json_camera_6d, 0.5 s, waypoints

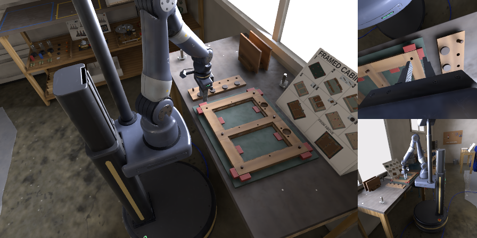R 115 -107 1103, 10 67 73, -30 -68 67, 30. Base. Camera 846, -10 -67 -74
{"arm": {"position": [0.115, -0.107, 1.103], "rotation": [-0.948, 0.289, -0.133, -0.301, -0.682, 0.667], "gripper": 0.030}, "base": [0.000, 0.000, 0.000]}

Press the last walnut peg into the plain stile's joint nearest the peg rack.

{"arm": {"position": [0.076, -0.176, 1.190], "rotation": [-0.948, 0.288, -0.134, -0.302, -0.688, 0.660], "gripper": 0.030}, "base": [0.000, 0.000, 0.000]}
